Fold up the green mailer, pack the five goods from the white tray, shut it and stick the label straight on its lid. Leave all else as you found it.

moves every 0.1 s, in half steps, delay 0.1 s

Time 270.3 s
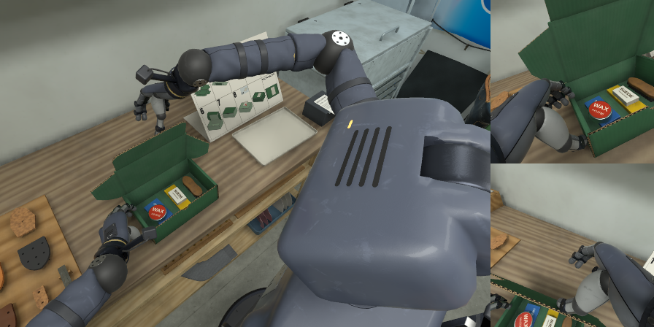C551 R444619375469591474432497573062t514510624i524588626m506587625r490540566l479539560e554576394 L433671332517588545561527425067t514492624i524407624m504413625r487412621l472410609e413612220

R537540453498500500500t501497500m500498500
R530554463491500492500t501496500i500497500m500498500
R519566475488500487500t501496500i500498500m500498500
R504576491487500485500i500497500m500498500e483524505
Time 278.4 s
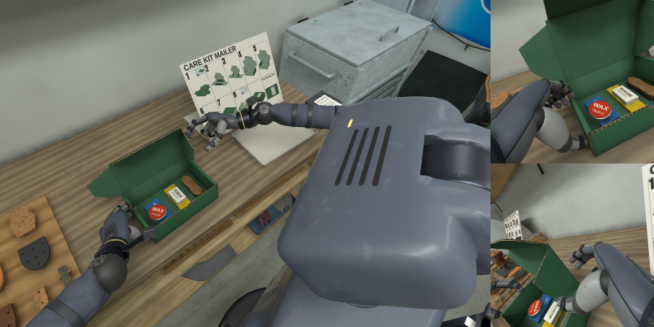C551 R471650392440543432422487561063t515510625i524589625m506586625r490541565l479539558e596626394 L433671332517588545561526425068t514493624i523407624m504413625r487412621l472410609e413612220

R532514474516508481500t500499500i500498500m500499500
R527512479514506484500m500499500
R523510480511506486500
R520510482509504486500
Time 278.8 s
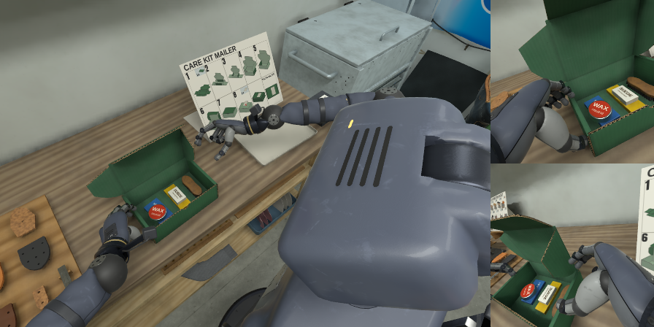C551 R479653386443558442424490564065t515507624i524587625m506587625r490541566l479539559e602611395 L433671332517588545561526425068t514493624i523407624m504413625r487412621l472410609e413612220

R519514477512504484500t500501500i500499500
R522520474516508481500
R516522475523510480500i500500501 L496512501
R498526479530508482500 L493494503491504496500t501502500i498505501m500498500r500499500l500499500e496472509
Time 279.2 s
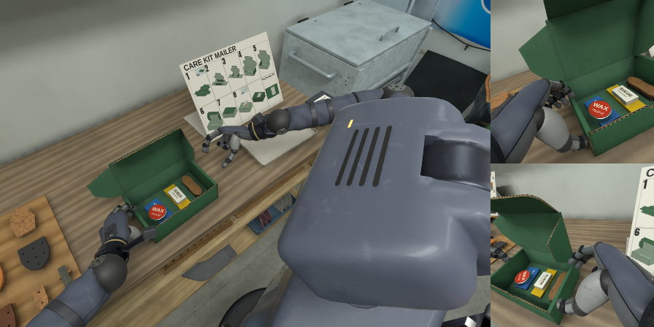C551 R484656381448570451426492567064t515507624i524586625m506586625r490541566l479539559e605609394 L433671332517588545561526425068t514493624i523407624m504413625r487412621l472410609e413612220

R479532483533506487500t500499500i500501500m500501500 L489476504493510496500t501506500i498501501m500494500r500495500l500496498
R471534484533504489500 L485462505497512495500t500508500i499497501m500493500r500493500l500494498
R471532484531504490500 L477460503500510492500t500505500i499497500m500496500r500496500l500496499
R479526485526504493500 L462468504503506484500l500499500
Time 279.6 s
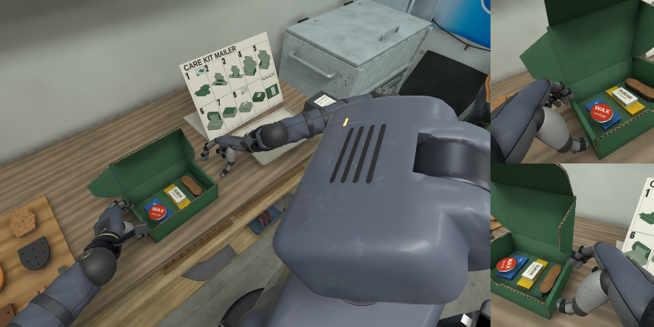C551 R482663378455584472429484568065t515507624i524587626m506587625r490541566l479539559e598614396 L431667333521589541557523421075t515498624i521408626m504408625r487407621l472406607e413606220

R486522491517504495500 L447478507508504479500t500498500i500499500r500503500l500503501
R493522496509502498500 L441482508509504477500t500489501i500504501m500503500e502454502
R498524498502502500500 L441482506509504477500t500497500i500502500m500501500e501430523
R502524498500504500500 L445480507510502480500t500489500i500507500m500503500r500503500l500502501e505414546
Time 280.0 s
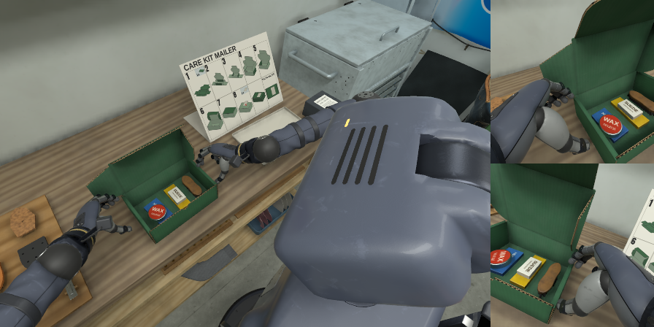C551 R478668376457589485430478567066t514507624i524587625m506587625r490541566l479539559e590618398 L422661334535583544557518420074t515497625i521407626m504407625r487408621l472407608e413597219

R502520498500504500500t501499500 L450482506510500484500t501478498i500513499m500507499e507426546
R503520496500504500500 L456486505505500487500t502469495i500518499m500510499e503468525
R502524498498504498500 L460492506503500486500t500510500i500496500m501500500e499494516
R502528498499504496500 L460494506505502485500t499516501i500495500m500502500r500506500l500504501e498500518
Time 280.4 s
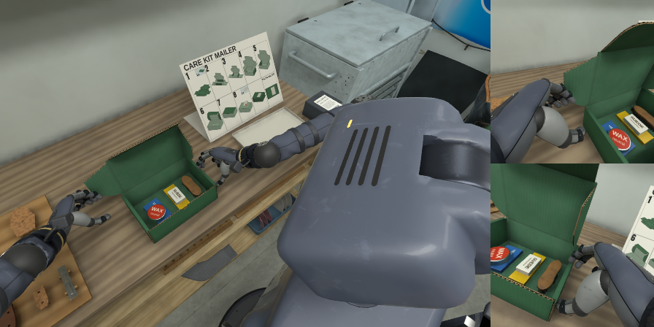C551 R479671376455588487432475569067t515506624i525589625m506587625r490541566l479539559e590621397 L411656336546574549558517420040t516474623i521422625m504415625r487411621l473409609e414583227

Ri497496501 L445488509508502479500t499520501i500491500m500498500r500502500l500502500e497504522
R500524502i496494501 L432484514510502473500t500506500i500498500m500501500r500502500l500502500e494516529
L435488525512504474500i500497500m500499500l500499500e490532537
Ri495492501 L449496536513504476500i500499500e487552542
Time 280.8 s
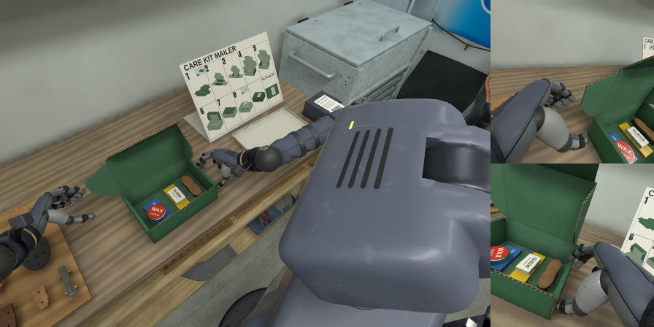C551 R479671375453588489433473569069t515506624i526592625m506587625r490541566l479539559e590622397 L400652337557563552559512420061t515491624i521415626m504415625r487414621l473412609e413585232

Ri495491501 L464504554517506479500i500500499e489566551
Rt501500501i495490501 L475508568518506481500i500501500e493574564
Ri495490501 L492510568514504484500e496568556
Rt502501501i495489501 L506508559511502488500e503544544
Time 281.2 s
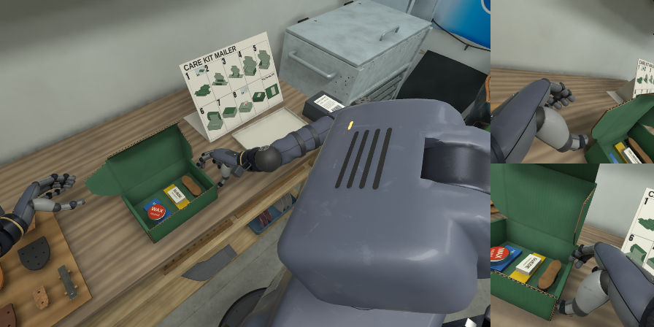C551 R479671375453588489433473569069t514505624i525591625m506587625r490541566l479539559e590622397 L393651347569547555557513419062t515492625i521415625m504414625r487414621l473411609e411598244

Rt502505500i497495500m500498500 L519504545e500522527
Rt502514499i498492500m500493499r500500498l500500498 L527502534502500498500e499506512
Rt502525497i498487500m500488498r500500497 L518502520
Rt502525496i497482500m500489498r500500497l501500497 L504504509
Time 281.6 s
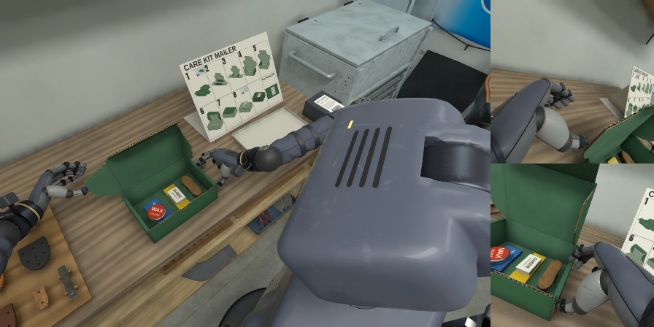C551 R479671375453588489433473569063t514510625i526591625m506584625r490541565l479539559e590622397 L397652357572540556556514418062t515492625i521415625m504414625r487414621l473411609e412604250

Rt501508499i497486500m500498500r500500497
Rt501493501i496490500m500505501r500500497l501501498
Rt500487502i497492500m500507501r500500497l500500498
Rt500487502i497494501m500506501r500500497l500500498
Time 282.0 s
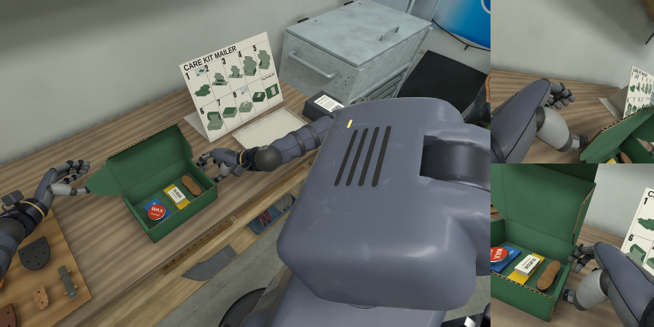C551 R479671376453588489433473569042t515527623i527589625m506578624r490540561l479539556e590622397 L398652358572540557556514418062t515492625i521415625m504414625r487414621l473411609e412604251

Rt501490501i497495501m500504501l500500498 L497504504
Rt501492501m500503501r500501499l500501499 L495504505
Rt501494500i497495500m500502500r500501500l500501500
Rm500502500r500501502l500500502
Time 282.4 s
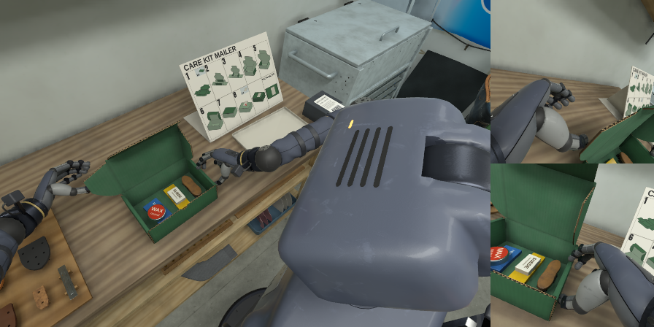C551 R479671375453588489433473570059t515513624i527591625m506584626r490541559l479540553e590622397 L398652358572540557556514418062t515492625i521415625m504414625r487414621l473411609e412604251

Rt501497500r500500503
Rt501497500l500499503 L498504502
Ri497495501m500501500r500499502 L503502495
Rr500500502 L512500480
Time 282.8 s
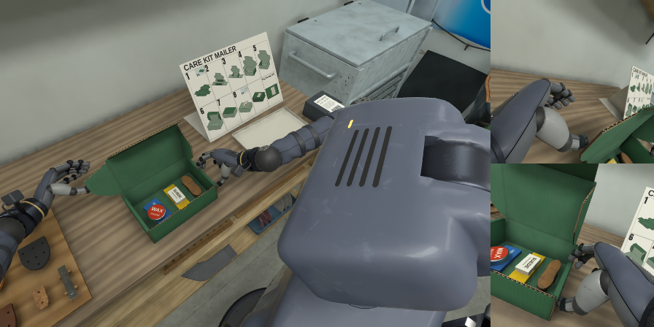C551 R479671375453588489433473569064t515510624i527592624m506586626r490541561l478540556e590622397 L397652358572540557556514418062t515492625i521415625m504414625r487414621l473411609e412604251

Rl501500501 L524500466
Rr500500502l501500501 L535504460
L547506463t500501500
Rt501498500l500500501 L555510471t500503500
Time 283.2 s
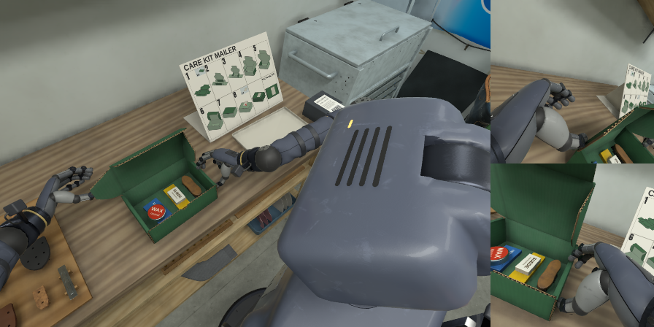C551 R479671375453588489433473569065t514509624i527592624m506587625r490541564l479539557e590622397 L403652352572540557556514419060t515489625i521415625m504414625r487414621l473411609e411602241

L556510485t501504500
L551508499t501505500
L545500511500502498500t502507500i500499500r500499500
L536494524501506496500t503508500
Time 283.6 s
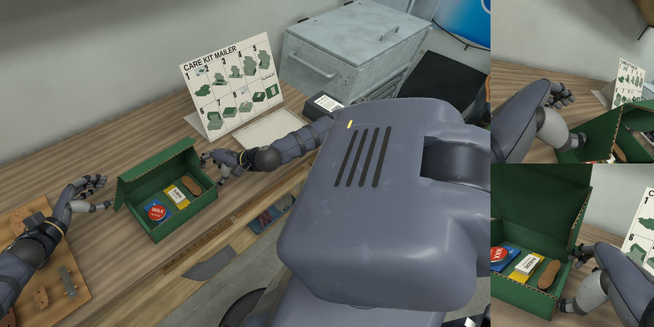C551 R479671375453588489433473569066t513508624i527592624m506587625r491541565l479539558e590622397 L414653347572540557556514419058t513488624i521415625m504414625r487414621l473411609e411603233

L534488534503508495500t503503500i500501500m500502500r500501500l499500499
Rt502499500 L537486538i500502500r500502500
Ri496495501 L535492538t502495500i500505500m500505500r500505500l500504500
L527496536t501495500i500505500m500505500r500505500l500506500
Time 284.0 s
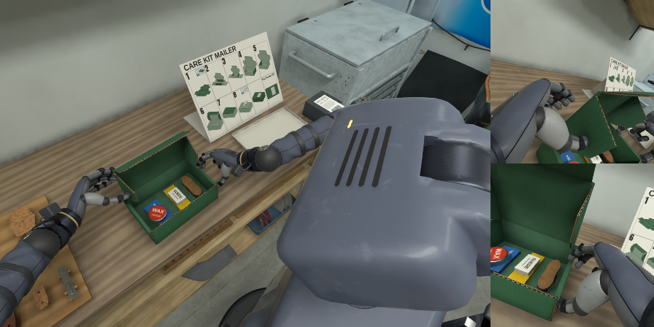C551 R479671375453588489433473569066t513508624i527592624m506587625r491541565l479539558e590622397 L422651352575538554553514417062t514493624i521415625m504416625r487415621l472412609e411604236

L516500532t501500500i500511500m500511500r500511500l500513500
L508502528i500512500m500512500r500512500l500512500
L504502521498496498500i500512500m500512500r500512500l500512500
L501504513498488498500i500513500m500511500r500512500l500512500
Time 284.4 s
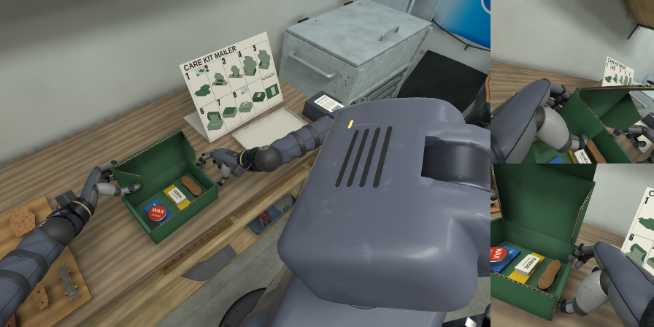C551 R479671375453588489433473569066t513509624i527592625m506587625r491541565l479539558e590622397 L427650358575537554553514416050t514492624i521427626m504427625r487426622l472425609e411605241

L504506503498482500500i500500499m500511500r500512500l500512500
L503506496498480500500t501491500i500502499m500499500r500504500l500504500
L503504496498486498500t502476498i500508497m500499498
L500504500t504464493i500516495m500504496r500500499
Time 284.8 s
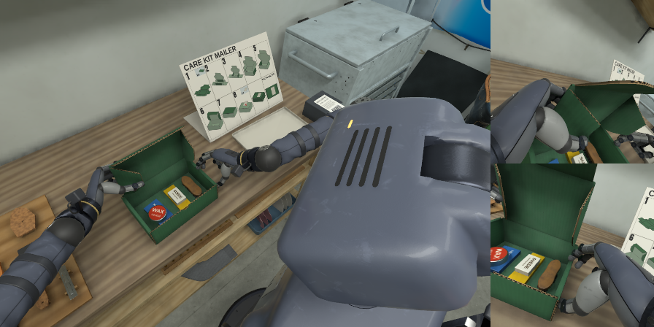C551 R479671375453588489433473569066t513508624i527592625m506587625r491541565l479539558e590622397 L428650360569538562562513423042t514492624i521433625m504436626r487438622l472438609e411610237

Lt503468492i499518494m500507497r501508497l500499500
Lt502478493i499519493m500508498r501505498
Lt500487496i499521493m501511499l500509500
Lt501486495i499523491r500502500l500510500
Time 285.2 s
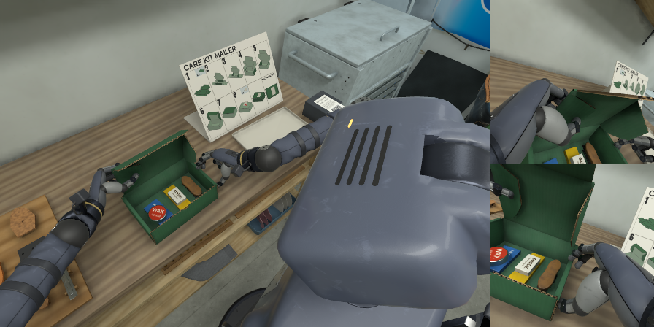C551 R479672375453588489433473569066t513508624i527592625m506587625r491541565l479539558e590622397 L429650360568537563564512424006t516463620i521443623m504441622r488441620l472436609e411613236

Lt501483494i500524490m500510498r500501500l500510500
Lt502479492i501525489m500511497r500501500l500507500
Lt502476490i499524489m500511496r500501500l501503499
L498506502t502474489i498524489m501511496l502504499
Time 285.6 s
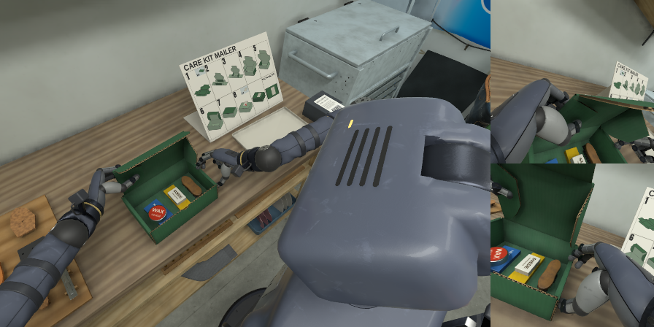C551 R479672375453588489433473569066t513509624i527592625m506587625r491541565l479539558e590622397 L428650359568537564564512424004t515467622i520448624m504446624r488442620l472446610e411612235

Lt502473489r500501500
Lt501484495i499513495m501506498l500502500
L497504505500506500500t500498499i499500499m499500499r500499500l499500500
L496502507500512500500t500499499i499499499m499499499r500499500l499499500
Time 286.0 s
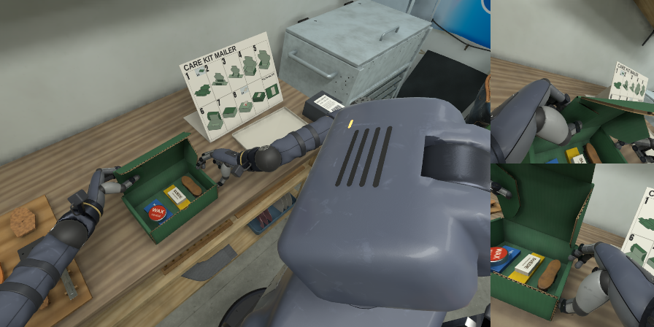C551 R479671375453588489433473569066t513509624i527592625m506587625r491541565l479539558e590622397 L428650359568537564564512424004t516468623i522450625m505448625r488444620l473447610e411612235

L494500509500516502500t499500499i499498499m499498499r500498500l500498500
L493500505500516502500t499499500i499501500m500500499r500499500l500499500
L491500496500512500500t499500500i499500500m500499500r500498500l500498500
L489500485500506500500t500507500i500490499m500488500r500491501l500488500
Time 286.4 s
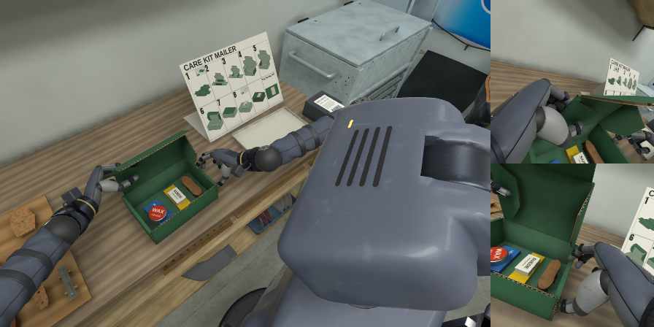C551 R479671375453588489433473569066t513509624i527592625m506587625r491541565l479539558e590622397 L428650360574538556556513418009t515470623i521446625m503445624r488442620l472446610e411605241

L487500475t500518501i500479499m500480501r500486501l500476499e501486484
L479502465t500508501i500486498m501488500r500493501l499488499
L468502458500494502500t500512501i500484498m501490500r500489501l501491499
L460500457498488508500t500512500i500486500m500487500r500484500l501487500
